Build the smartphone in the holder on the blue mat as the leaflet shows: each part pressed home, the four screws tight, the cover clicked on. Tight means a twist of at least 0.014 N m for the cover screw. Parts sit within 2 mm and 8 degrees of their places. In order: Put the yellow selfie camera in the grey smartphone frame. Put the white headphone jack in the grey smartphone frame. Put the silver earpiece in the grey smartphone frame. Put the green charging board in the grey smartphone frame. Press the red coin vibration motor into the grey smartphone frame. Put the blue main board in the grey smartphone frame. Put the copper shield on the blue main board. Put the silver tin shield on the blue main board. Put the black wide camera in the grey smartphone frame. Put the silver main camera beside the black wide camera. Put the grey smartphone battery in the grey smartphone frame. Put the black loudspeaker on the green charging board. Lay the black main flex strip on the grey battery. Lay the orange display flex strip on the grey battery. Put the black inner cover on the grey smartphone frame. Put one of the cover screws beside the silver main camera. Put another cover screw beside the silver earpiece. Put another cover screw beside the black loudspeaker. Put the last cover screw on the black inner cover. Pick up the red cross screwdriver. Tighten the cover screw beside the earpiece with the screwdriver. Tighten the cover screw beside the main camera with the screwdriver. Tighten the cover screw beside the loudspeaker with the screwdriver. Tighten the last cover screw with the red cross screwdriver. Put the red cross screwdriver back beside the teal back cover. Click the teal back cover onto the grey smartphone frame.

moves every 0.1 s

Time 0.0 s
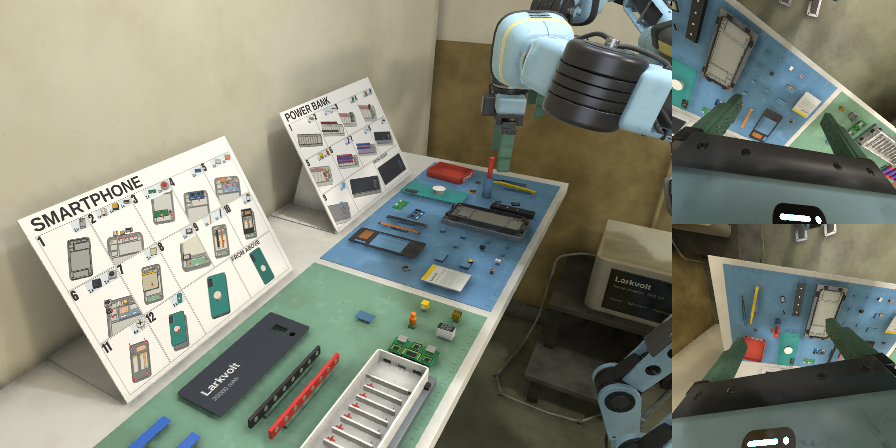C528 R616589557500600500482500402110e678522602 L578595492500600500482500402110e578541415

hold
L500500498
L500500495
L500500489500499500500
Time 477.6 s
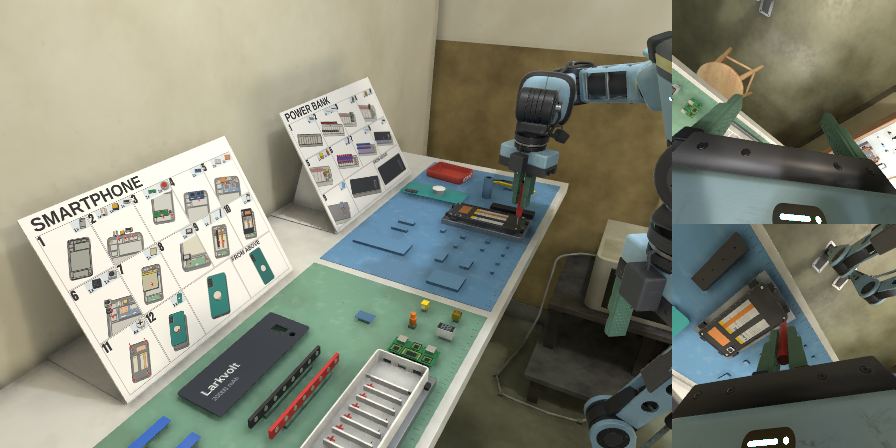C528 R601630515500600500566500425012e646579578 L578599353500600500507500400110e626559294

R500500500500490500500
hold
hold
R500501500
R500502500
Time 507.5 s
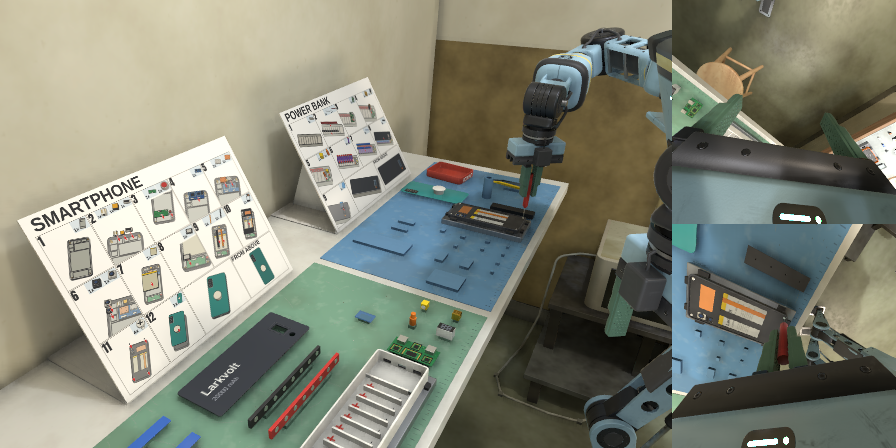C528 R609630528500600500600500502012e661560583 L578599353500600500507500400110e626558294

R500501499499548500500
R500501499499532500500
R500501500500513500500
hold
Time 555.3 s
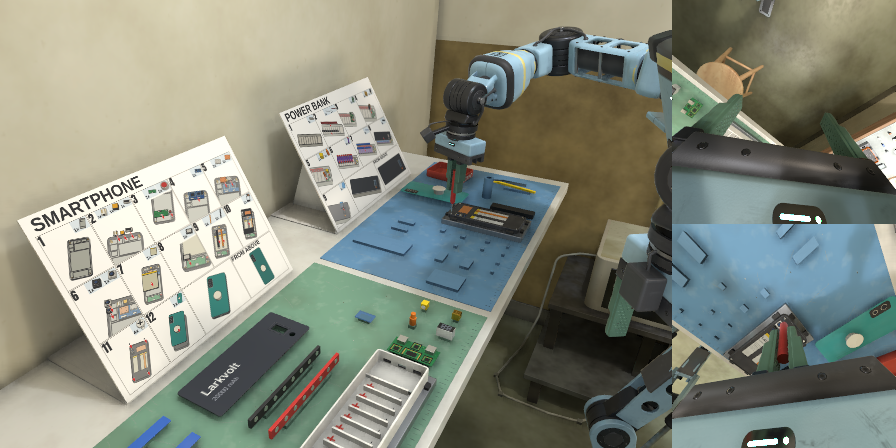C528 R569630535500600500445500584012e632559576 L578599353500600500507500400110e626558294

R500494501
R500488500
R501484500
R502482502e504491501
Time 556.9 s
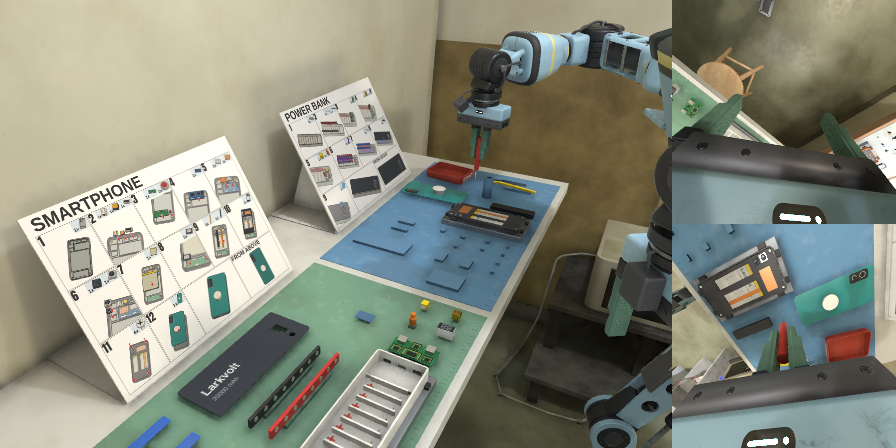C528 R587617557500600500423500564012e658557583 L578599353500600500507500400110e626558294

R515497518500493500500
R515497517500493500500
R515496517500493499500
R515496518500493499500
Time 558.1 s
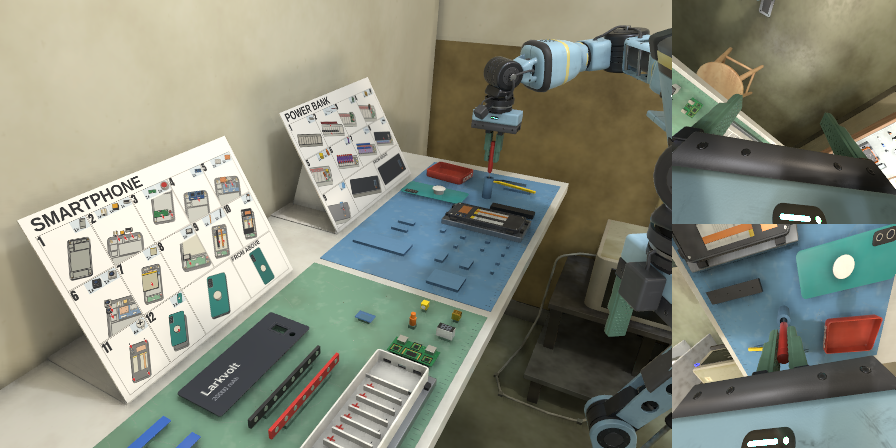C528 R599626571501600500414501552012e675559583 L578599353500600500507500400110e626558294

R501509500
R500505500
R500503500
hold
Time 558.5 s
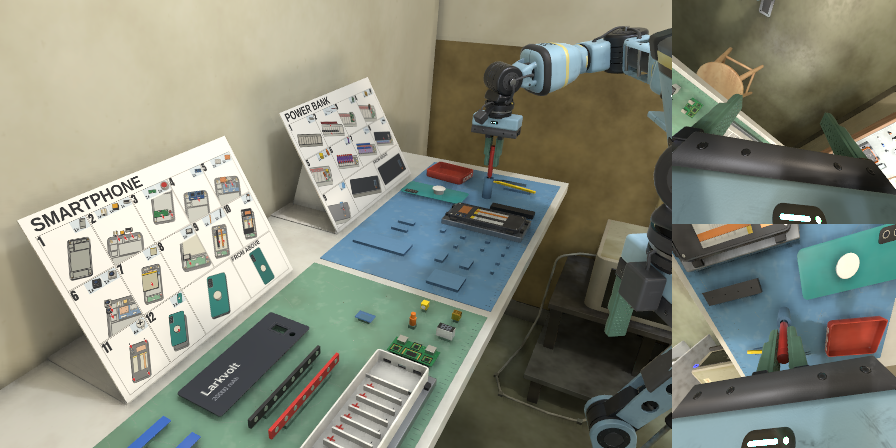C528 R600629571501600500414501552012e674560583 L578599353500600500507500400110e626558294

hold
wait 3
R499501499
R499502499
R500503500
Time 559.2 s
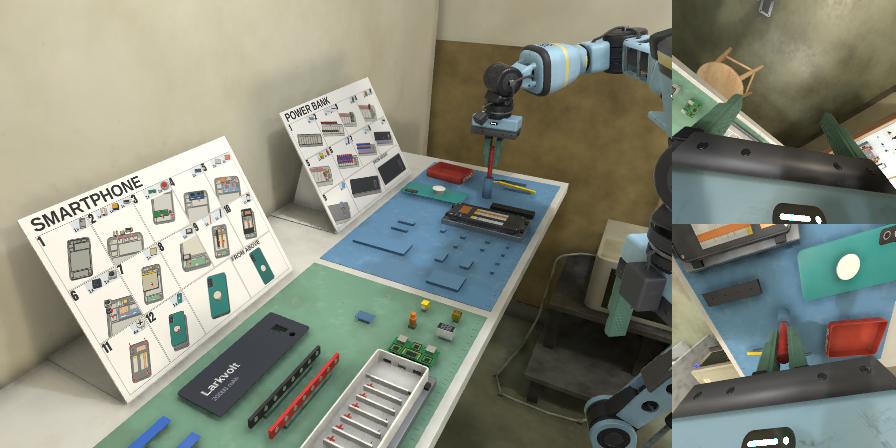C528 R599629571501600500414501552012e674560583 L578599353500600500507500400110e626558294

R500503500
hold
hold
R500500500
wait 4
R500500501
hold
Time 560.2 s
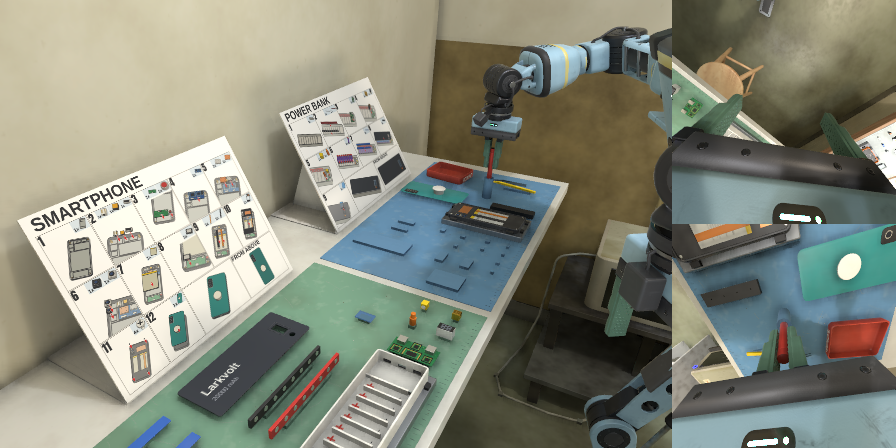C528 R599630571501600500414501552012e674560583 L578599353500600500507500400110e626558294

hold
hold
R501501500
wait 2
R499501500
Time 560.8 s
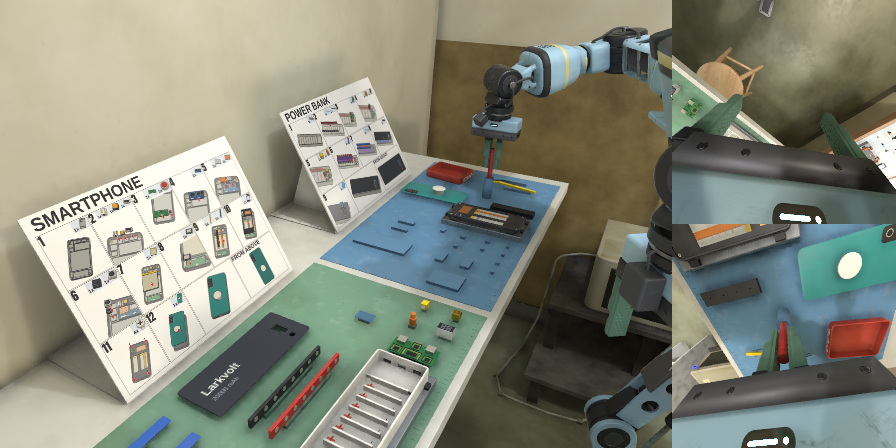C528 R600630571501600500414501552012e674560583 L578599353500600500507500400110e626558294

hold
R500502500
hold
hold
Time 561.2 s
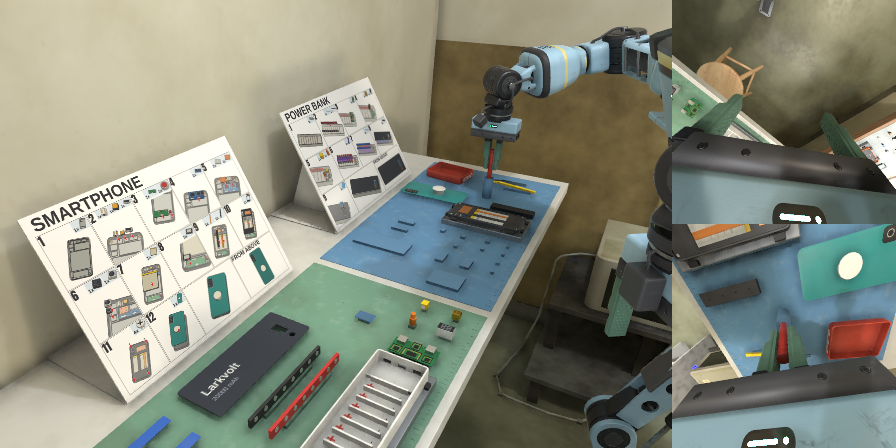C528 R599631571501600500414501552012e674560583 L578599353500600500507500400110e626558294

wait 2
R500501500
R500502500
R500503500
R500504499
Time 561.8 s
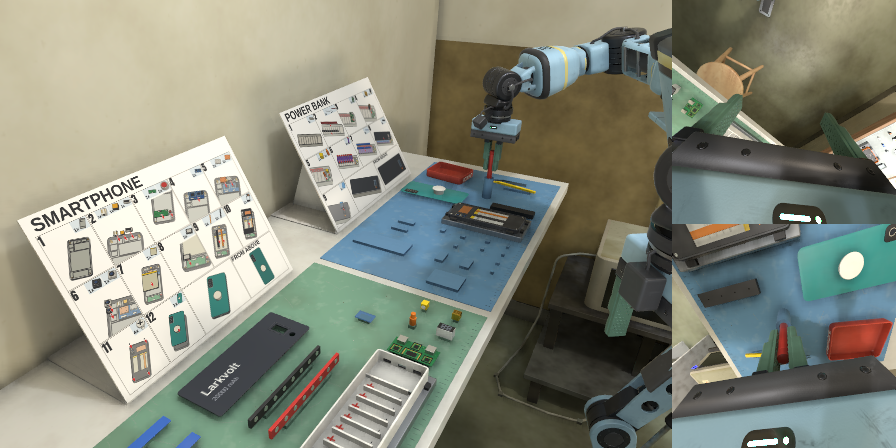C528 R599632571501600500414501552012e674560583 L578599353500600500507500400110e626558294

R500504499
R500505499
R500506499
R500506499
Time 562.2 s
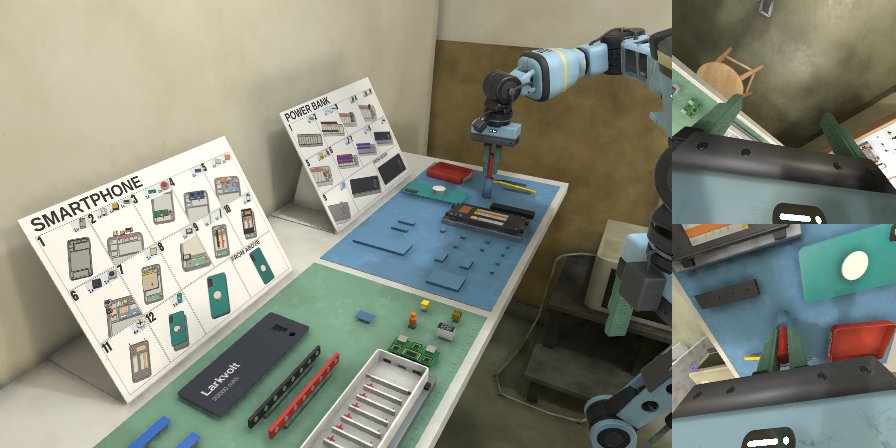C528 R600634571501600500414500552012e673560583 L578599353500600500507500400110e626558294

R500506499
R500505500
R500503500
hold
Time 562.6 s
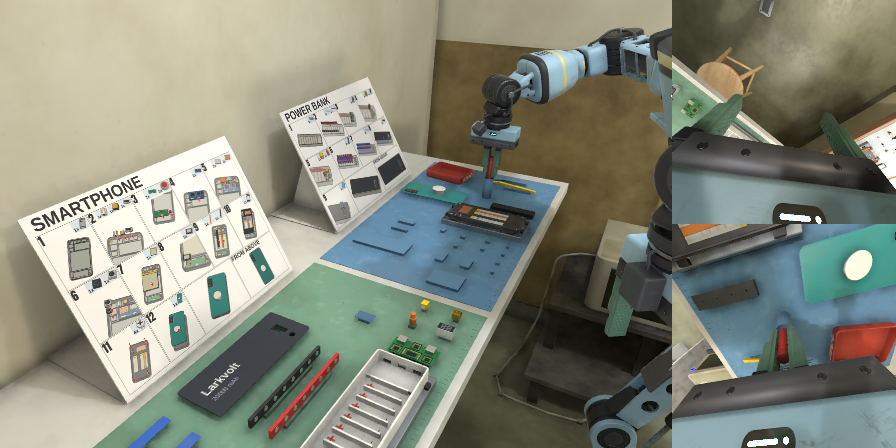C528 R600636571501600500414500552012e673560583 L578599353500600500507500400110e626558294

R500501499
hold
hold
hold
R500501500
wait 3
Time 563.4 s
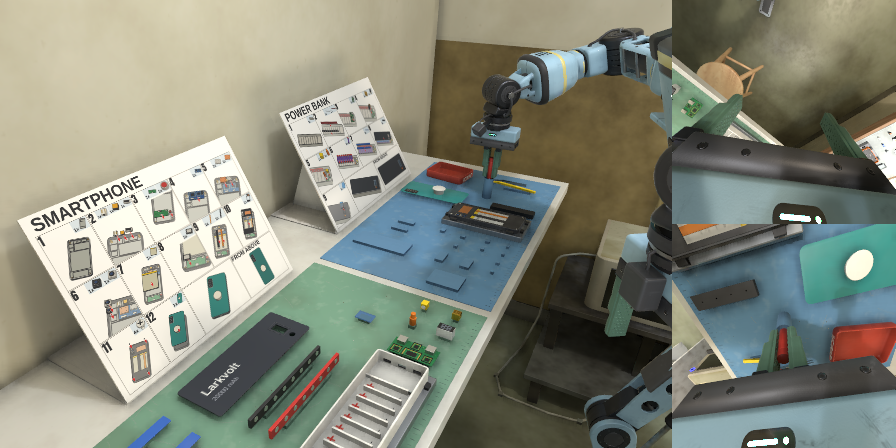C528 R600636571501600500414501552012e673561583 L578599353500600500507500400110e626558294

R500500500500500500539
hold
hold
hold
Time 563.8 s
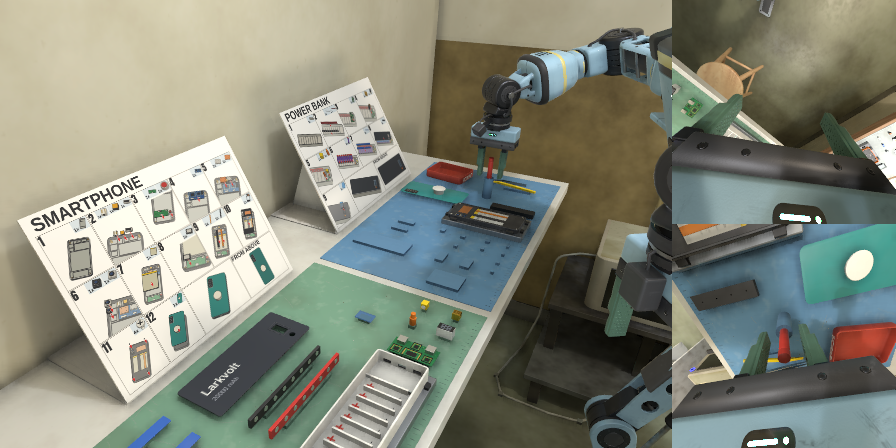C528 R600636571501600500414501552048e673561583 L578599353500600500507500400110e626558294

hold
hold
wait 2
R498500498
R497499495
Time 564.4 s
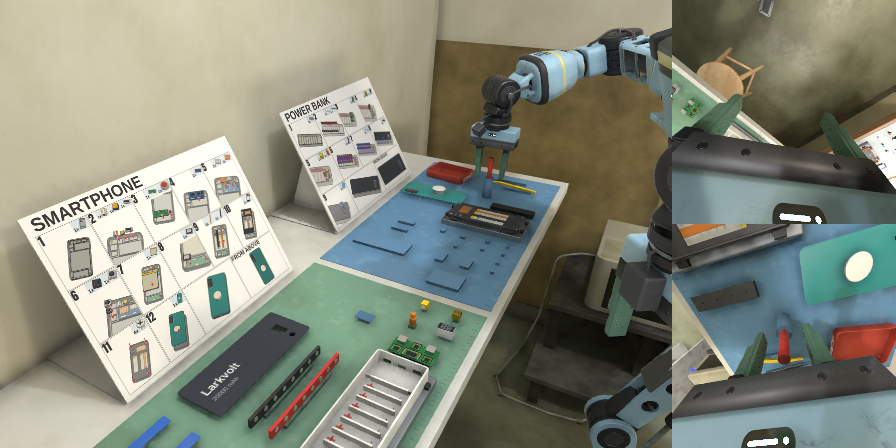C528 R599636571501600500414501552051e672561583 L578599353500600500507500400110e626558294

R495499491
R491500488
R486500487
R481500489
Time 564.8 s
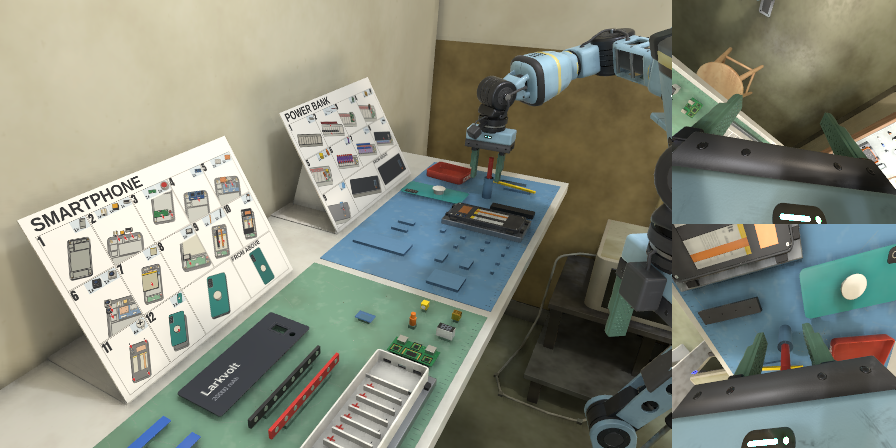C528 R594636566501600500414501552051e668561583 L578599353500600500507500400110e626558294

R475500497
R470501505
R468501510
R469502511500500501500
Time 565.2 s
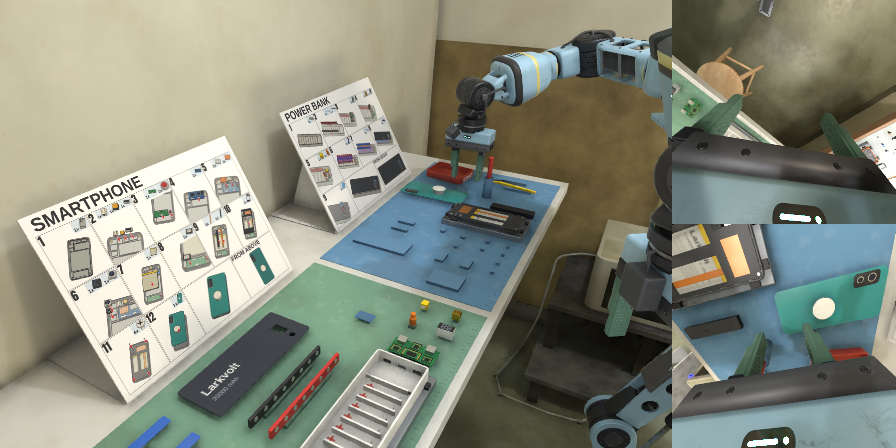C528 R581636568501600500414501552051e656562582 L578599353500600500507500400110e626558294

R470502512
R472504511
R476508510e476500494
R480512508
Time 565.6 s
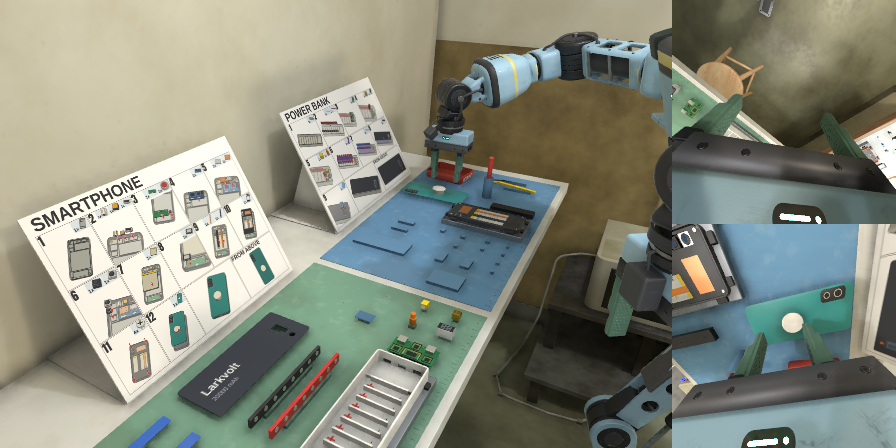C528 R570639573500600500414500552051e645562580 L578599353500600500507500400110e626558294

R488513504
R496515501
R499511501
R501507501
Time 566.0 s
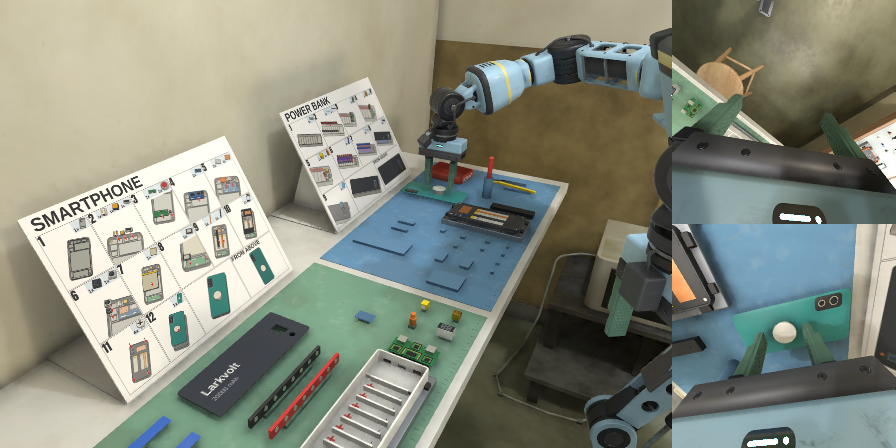C528 R568644573500600500414500552051e641564579 L578599353500600500507500400110e626558294

R501503501
hold
hold
R500501500
R500502501
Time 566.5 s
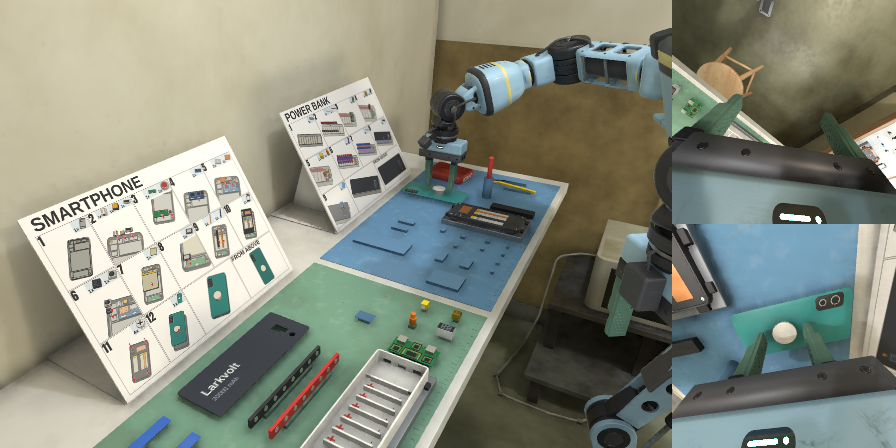C528 R568645574500600500414500552051e641564579 L578599353500600500507500400110e626558294

R500504502
R500506502
R500507501
R500506500500499500500
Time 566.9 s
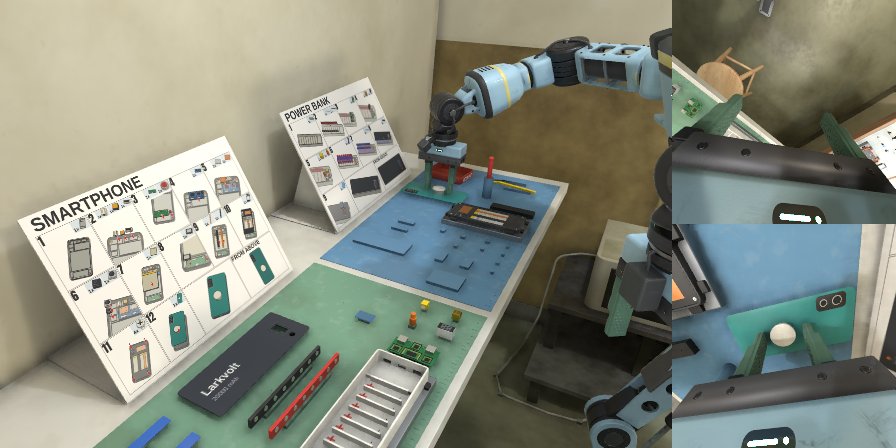C528 R568648574500600500414500552051e640565578 L578599353500600500507500400110e626558294

R500505500
R501503500
hold
R500500500
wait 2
